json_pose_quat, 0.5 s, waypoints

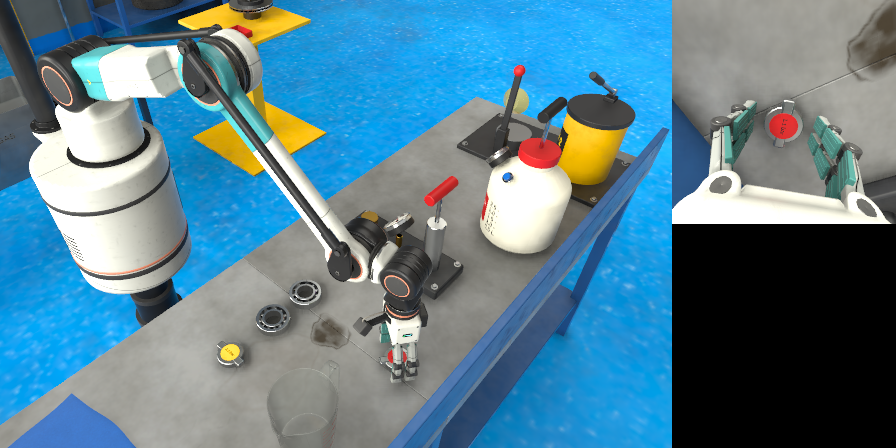R 177 -752 24, 0 0 -100, 61 79 0, 84. Camera -334 -1078 939, 53 51 -68, 68 -73 -2
{"arm": {"position": [0.177, -0.752, 0.024], "rotation": [0.001, 0.320, 0.947, 0.000], "gripper": 0.084}}

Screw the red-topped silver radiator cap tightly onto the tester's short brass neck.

{"arm": {"position": [0.176, -0.753, 0.024], "rotation": [0.000, 0.320, 0.947, 0.001], "gripper": 0.044}}
